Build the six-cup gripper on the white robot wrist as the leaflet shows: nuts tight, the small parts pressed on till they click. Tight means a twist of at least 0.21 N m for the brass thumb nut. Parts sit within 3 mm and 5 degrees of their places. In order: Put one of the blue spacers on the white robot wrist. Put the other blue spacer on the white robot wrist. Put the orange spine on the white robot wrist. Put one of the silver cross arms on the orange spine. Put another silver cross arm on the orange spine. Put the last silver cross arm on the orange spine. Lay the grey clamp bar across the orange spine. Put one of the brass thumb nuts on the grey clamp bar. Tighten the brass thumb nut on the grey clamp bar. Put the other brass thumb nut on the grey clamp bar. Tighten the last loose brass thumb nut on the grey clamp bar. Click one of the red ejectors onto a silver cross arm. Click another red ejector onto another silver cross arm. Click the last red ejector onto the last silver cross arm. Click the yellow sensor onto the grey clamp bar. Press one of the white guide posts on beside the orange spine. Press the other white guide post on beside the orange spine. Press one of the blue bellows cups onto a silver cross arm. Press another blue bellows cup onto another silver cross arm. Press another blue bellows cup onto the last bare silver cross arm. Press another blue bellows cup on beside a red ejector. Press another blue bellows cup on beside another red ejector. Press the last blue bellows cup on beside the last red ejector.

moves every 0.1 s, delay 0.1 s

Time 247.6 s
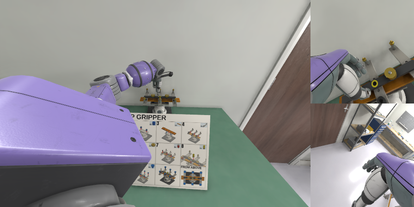C532 R616511163500600500596500529096t515488623i521606624m504606625r487607622e548507116 L507581422500600502505502400037t515479625i524428626m507427626r490460566e455542343 E563532

L511500499500487500500
L511500499500487501500
L510500499500487501500
L510501499500488500500
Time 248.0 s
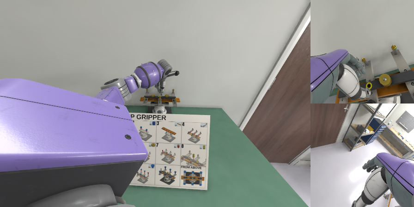C532 R616511163500600500596500529096t515488623i521606624m504606625r487607622e548507116 L511581422500600502524502403037t515479625i524428626m507427626r490460566e464546345 E563532

L510501499500488500500
L510501500501488500500
L511501499501488501500
L510501499500488501500
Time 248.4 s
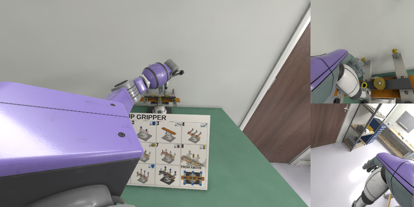C532 R616511163500600500596500529096t515488623i521606624m504606625r487607622e548507116 L515582422499600502541502409037t515479625i524428626m507427626r490460566e473548345 E563532

L511501499500488500500
L510503500500488500500
L510504500500488501500
L509506500500488501500
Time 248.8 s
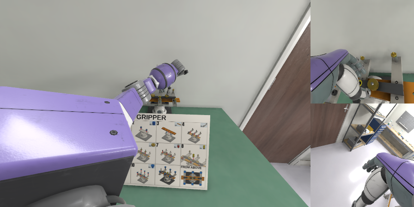C532 R616511163500600500596500529096t515488623i521606624m504606625r487607622e548507116 L520582421499600501556502417037t515479625i524428626m507427626r490460566e484548345 E563532

L508509499501490500500
L505511499501494500500
L502510500
L500507501
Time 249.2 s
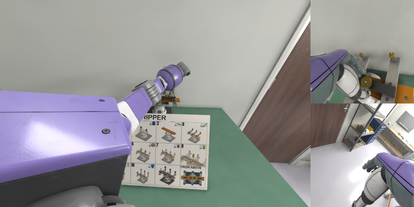C532 R616511163500600500596500529096t515488623i521606624m504606625r487607622e547507116 L523586421498600502567502426037t515479625i524428626m507427626r490460566e493547343 E563532

L500505500500500500500
hold
hold
L500500500
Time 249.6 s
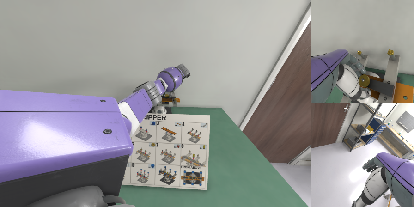C532 R616511163500600500596500529096t515488623i521606624m504606625r487607622e548507116 L523588421498600502567503426037t515479625i524428626m507427626r490460566e493548343 E563532

hold
Lt500496500i500504500m499504500
Lt500495500i500506500m499506500
L500501500t500495500i500506500
Lt500495500i500506500m500506500
Lt500495500i500501500m500501500
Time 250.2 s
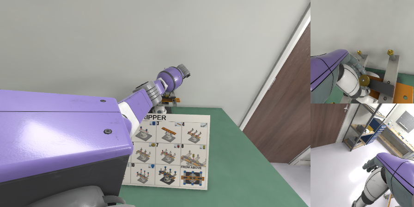C532 R616511163500600500596500529096t515488623i521606624m504606625r487607622e548507116 L523588421498600502567503426027t515475625i524432626m506432626r490460566e493548343 E563532

L501500500t500495500
Lt500494498i499506498m500505498
Lt502482494i498514496m500512495r500500498
Lt504471487i497520493m500518492r500500497
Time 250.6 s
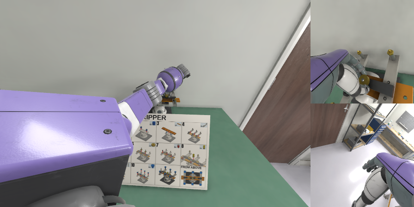C532 R616511163500600500596500529096t515488623i521606624m504606625r487607622e548507116 L523588421498600502567503426022t515470624i524434626m506434626r490460566e493548343 E563532

Lt504468486i497519493m499518492r500500497
L500499500500501500500r500500497
L500500500500506500500r500500497
L500500500500514500500r500500497
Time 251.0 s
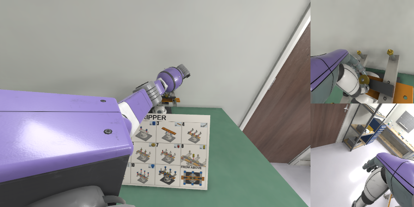C532 R616511163500600500596500529096t515488623i521606624m504606625r487607622e548507116 L523588421498600502566503425018t515469624i525436625m505436625r490460562e493548343 E563532

L500500500500524500500m501516493r500500497
L500500500500532500500
L501500500500536499500t499469486r500499497e453499503
L501500500500534499500
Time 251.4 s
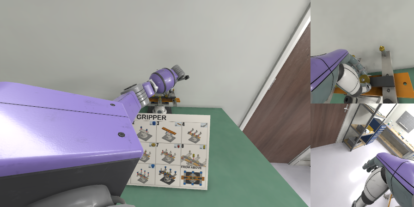C532 R616511163500600500596500529096t515488623i521606624m504606625r487607622e548507116 L523588421498600503536503407018t521469624i524436625m505438625r490459558e480551344 E563532

L501500500500522499500t494469486i497519493m500513494
Lt491469486r500499499
hold
Lt488470486m501511495r500498499
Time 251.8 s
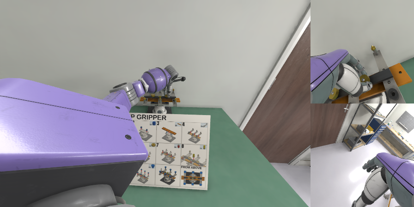C532 R616511163500600500596500529096t515488623i521606624m504606625r487607622e548507116 L522588421500600503512503401016t525468623i523435625m504439624r490458556e469550345 E563532

Lt492478492i499514496m501508497r500499500
Lt497494498i500504499m500502499r500501500
Lt500501500i500499500m500499500
Lt500501500
Lt500502500i500499500m500499500
Lt500502500i500498500m500499500
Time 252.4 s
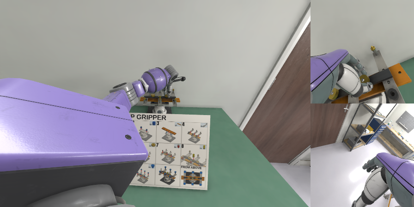C532 R616511163500600500596500529096t515488623i521606624m504606625r487607622e548507116 L523588421500600503511503401021t525470624i524433626m504437625r490458556e469550345 E563532

Lt498507500i500494499m500494499r500500502
Lt494507501i500494500m501491500r500501505
L500500500t493506501i500497500m501491500r500501505
Lt494503500m502496500r500501506
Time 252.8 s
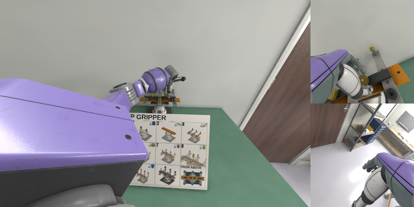C532 R616511163500600500596500529096t515488623i521606624m504606625r487607622e548507116 L523588421500600503511503401034t521477624i524427625m504429625r490459559e469550345 E563532

L498498500t496501500m502500500r500501505
L494490500500502501500r500500504
L489483501500505501500t498500500m500501501
L483483502500508500500t499500500
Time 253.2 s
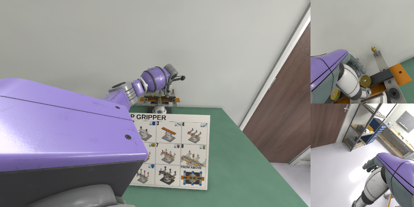C532 R616511163500600500596500529096t515488623i521606624m504606625r487607622e547507116 L521586421499600503509503400037t516479624i524427625m506427625r490460565e468549345 E563532

L479489502500511500500
L476493502500513500500
L475495501499514500500
L473496501499515500500
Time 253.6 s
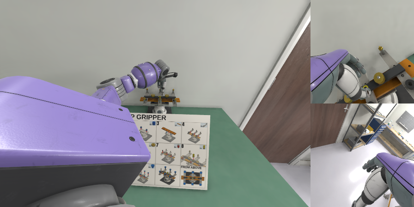C532 R616511163500600500596500529096t515488623i521606624m504606625r487607622e548507116 L513581422500600503493503400036t515479624i524427625m506427626r490460566e459545344 E563532

L470496501500516500500
L468495500500517499500
L467495500499518499500
L468495500499517500500
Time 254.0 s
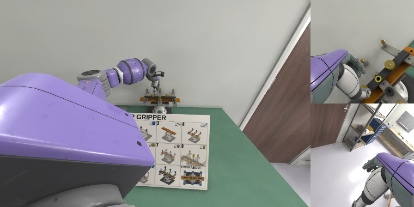C532 R616511163500600500596500529096t515488623i521606624m504606625r487607622e548507116 L500580422500600503469503405036t515479624i524427625m506427626r490460566e446536341 E563532

L472495501500515500500
L477495502500513499500
L480497502500511499500
L485498502500508500500
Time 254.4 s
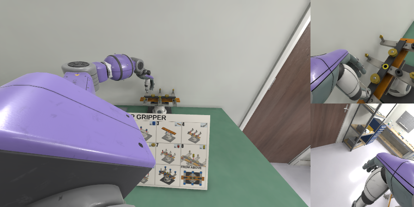C532 R616511163500600500596500529096t515488623i521606624m504606625r487607622e548507116 L489578423501600503450503413036t515479624i524427625m506427626r490460566e439529337 E563532

L490499501500506500500
hold
L498500500
hold
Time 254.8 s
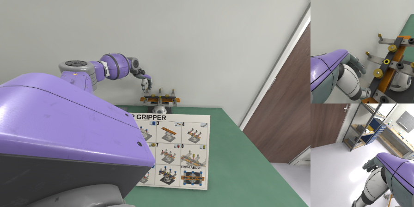C532 R616511163500600500596500529096t515488623i521606624m504606625r487607622e548507116 L486577423502600503444503417036t515479624i524427625m506427626r490460566e437528336 E563532

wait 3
B500499504
B502497515
B505495529
B508492544
